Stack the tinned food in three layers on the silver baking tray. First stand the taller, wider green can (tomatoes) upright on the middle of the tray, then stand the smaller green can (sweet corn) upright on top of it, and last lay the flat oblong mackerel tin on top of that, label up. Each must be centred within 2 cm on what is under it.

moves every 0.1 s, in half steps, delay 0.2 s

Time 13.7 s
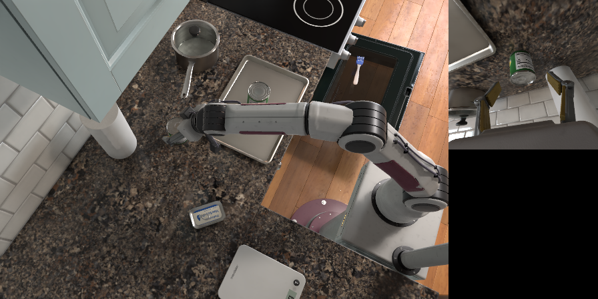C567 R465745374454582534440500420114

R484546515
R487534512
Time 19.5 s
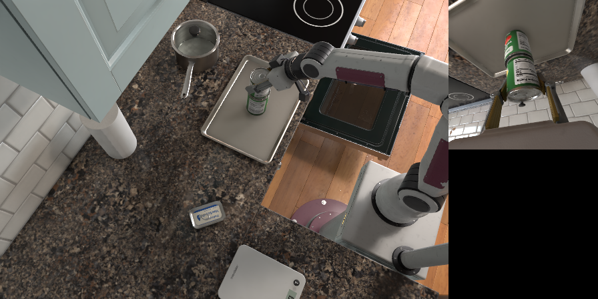C567 R529729407453582534441500419066

R500500500500500500537
hold
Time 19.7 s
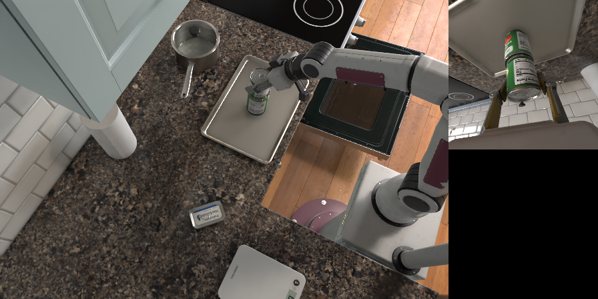C567 R529729407453582534441500419077

hold
hold
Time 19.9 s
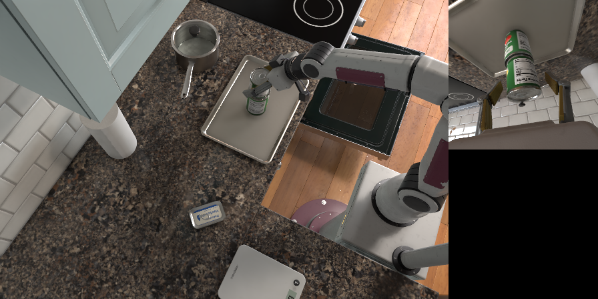C567 R529728407453582534441500419109

hold
R507492496
R515480492
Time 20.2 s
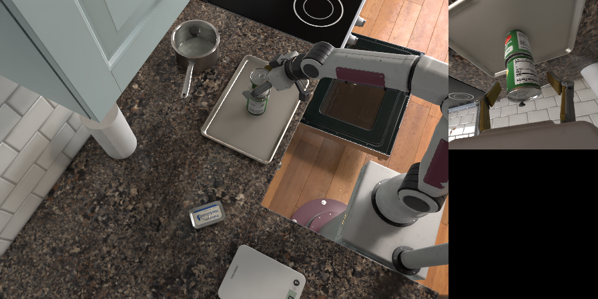C567 R529728407453582534441500419114

R524454484
R528430475500498500500
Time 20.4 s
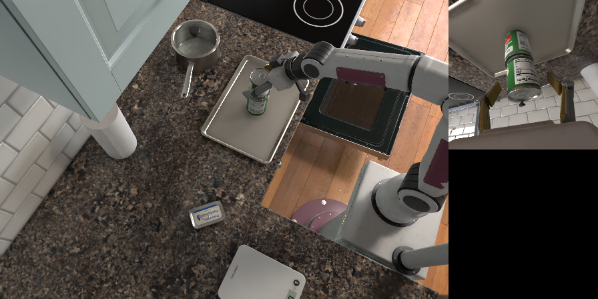C567 R530728406453582534441500419114

R527414455500492500500
R517414432500484500500
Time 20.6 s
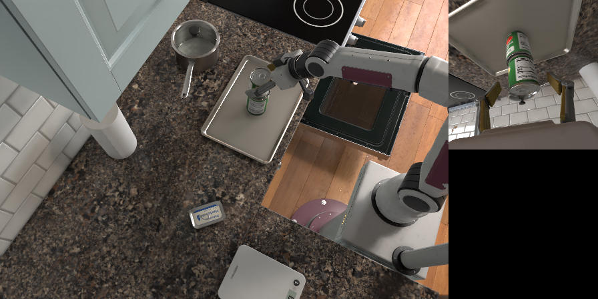C567 R532724405453582534441500419114

R493436407499474499500
R468466389499466499500
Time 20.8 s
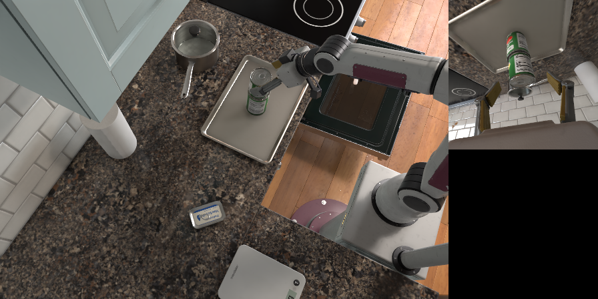C567 R534716401452582533443500418114

R446500382499462499500
R436520380500458500503
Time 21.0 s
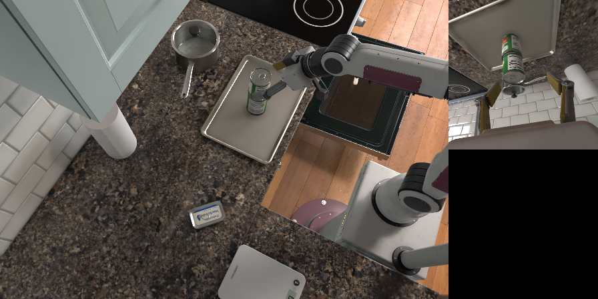C567 R534711395450581530448500415114

R432536384500458500500
R433544388499458501500
